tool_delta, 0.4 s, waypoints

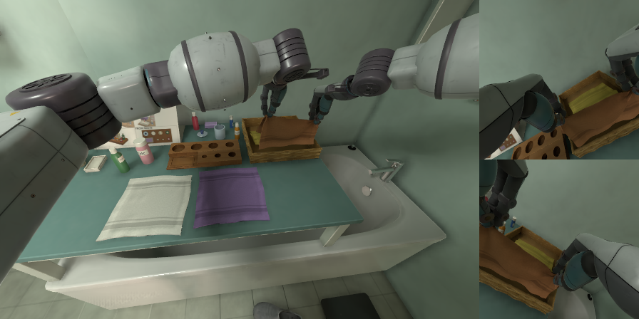R 297 320 609, -2 99 17, -11 -17 98, 0, tips 20 47 154, 31 66 155, 5 64 155. L 111 281 592, -3 99 17, 12 17 -98, 0, tips 21 -48 153, 31 -60 154, 5 -59 153. Base. Head -6 41. Camera 527, 0 66 75, 100 0 0

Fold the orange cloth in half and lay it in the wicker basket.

R501556511496500500500t506535484i498478490m501488493 L500441512504500500500t505466485i497522489m502510494 B500500500
